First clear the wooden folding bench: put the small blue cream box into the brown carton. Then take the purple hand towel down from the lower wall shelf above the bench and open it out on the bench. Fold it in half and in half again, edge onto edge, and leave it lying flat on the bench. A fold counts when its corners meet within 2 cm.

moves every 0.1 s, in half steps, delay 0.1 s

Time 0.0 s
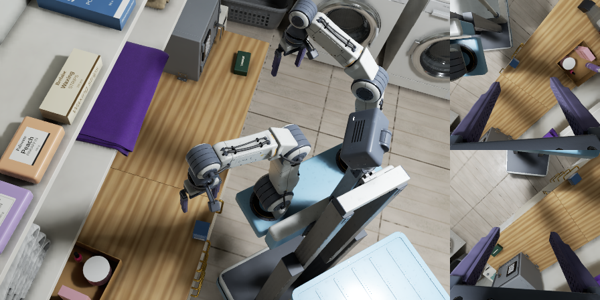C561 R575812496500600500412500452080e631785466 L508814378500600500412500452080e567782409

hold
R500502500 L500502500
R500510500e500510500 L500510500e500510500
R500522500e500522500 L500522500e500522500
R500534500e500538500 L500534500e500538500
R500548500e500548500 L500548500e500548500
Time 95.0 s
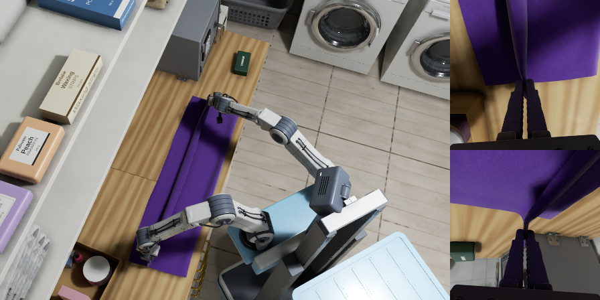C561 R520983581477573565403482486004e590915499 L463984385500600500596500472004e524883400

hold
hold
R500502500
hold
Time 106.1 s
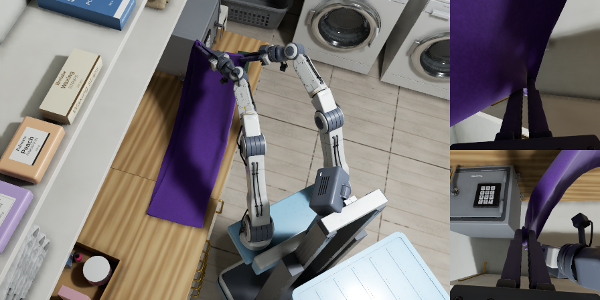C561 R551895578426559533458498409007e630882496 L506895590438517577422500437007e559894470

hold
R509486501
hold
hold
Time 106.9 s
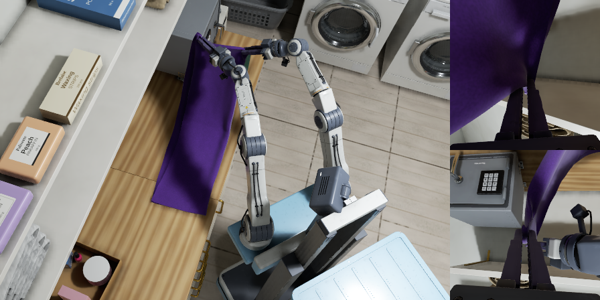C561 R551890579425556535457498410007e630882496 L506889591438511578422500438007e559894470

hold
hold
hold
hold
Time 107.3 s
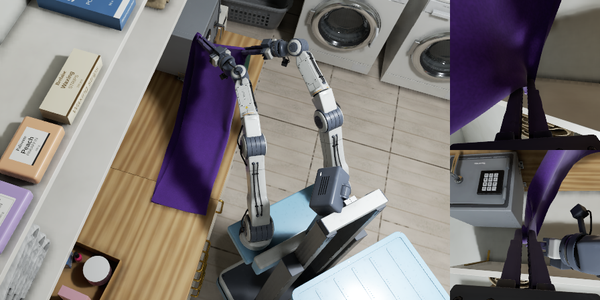C561 R551890579425556535457498410007e630882496 L506889591438511578422500438007e559894470

hold
hold
hold
hold
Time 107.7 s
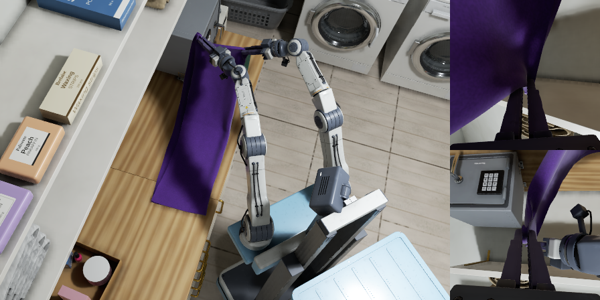C561 R551890579425556535457498410007e630882496 L506889591438511578422500438007e559894470

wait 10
R495512458497498497500 L478516457497494490500
R479528416495496491500 L466532414491492480500
R469542378491494486500 L456544376488488470500
R464548362491492484500 L453552360487488466500
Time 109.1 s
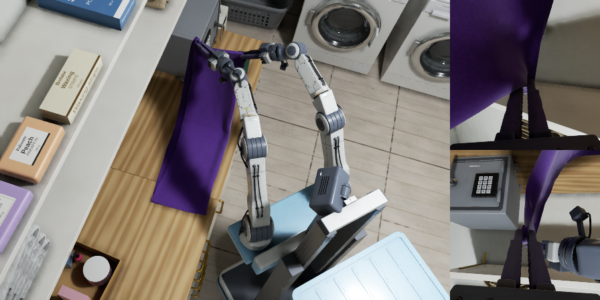C561 R548893569426559532459497409007e631878489 L503893581437519576424504436006e559887462

R463552359488490483500 L454558357485486465500
R462552357489490485500 L456556355485486465500
R462552357489490485500 L457556354485486465500
R462554357491490484500 L458556356484486463500
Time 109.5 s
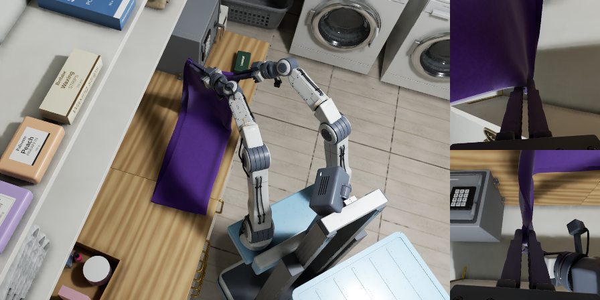C561 R541902548430567525463495407007e633873477 L497902559438536569430513430006e559876445

R464554354491490484500 L460556355484488463500
R464554354491490484500 L461556357484488463500
R464554356489490485500 L462554357484488463500
R464554356489490485500 L462554357485488465500
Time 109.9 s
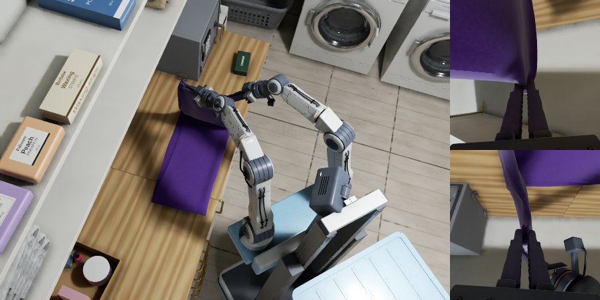C561 R535910525435573518467494406007e634871468 L490911537442553562437520425006e559871432

R465556358489490485500 L463558359487488464500
R466560360489490485500 L464562360487488464500
R467566364489490487500 L463568365487488466500
R466572368489490487500 L464572369486490469500
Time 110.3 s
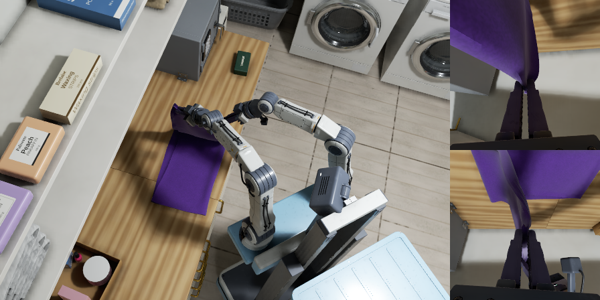C561 R529920503440579511471491405007e633870464 L485920515450568554447525419006e561869423

R467578370489490487500 L465578372486490469500
R467584372489490487500 L468582374486490471490
R468588374489490485500 L469586376488490468500
R470590375489490485500 L469590378488488468500
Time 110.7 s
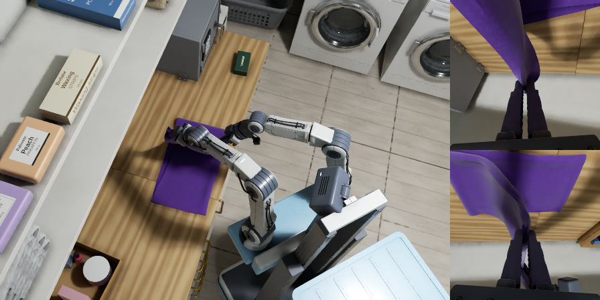C561 R524933483446584503475488404007e629871461 L479933495460579547455527415005e560869419

R470594379489490487500 L468594382488488470500
R472600385492492488500 L470600388487490473500
R472606393493492490500 L472604393488492476500
R474612399493494492500 L474610399491494480500
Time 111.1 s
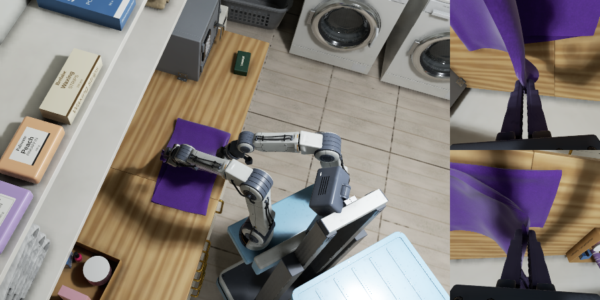C561 R519948465452588497478485404007e620874459 L475948477470587540464528411005e555870419

R476618405493494492500 L474616405493494483500
R478614412494496494500 L477614415493494485500
R486586437496496495500 L484584438494494489500
R493550464 L491548465
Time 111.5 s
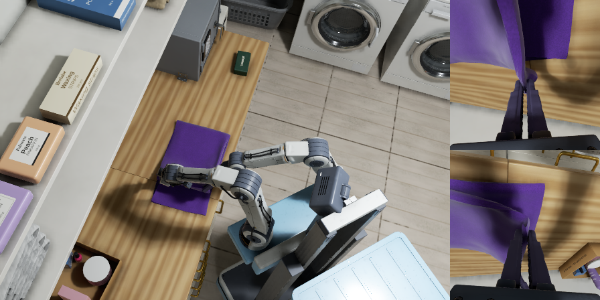C561 R515966451456589493480483403007e611878455 L471966464477590536468528409005e546872419

hold
hold
hold
hold
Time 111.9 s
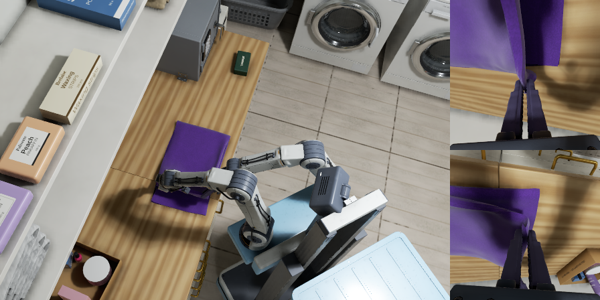C561 R515968449456590493481483403007e609879455 L471968462478591535469528409005e545872419

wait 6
R511458534500502500500 L508460533501500502500
R520420569501502502500 L518418568502502506500
R530386600501502504500 L527384598502502508500
R534378613503502503500 L531374610503502510500
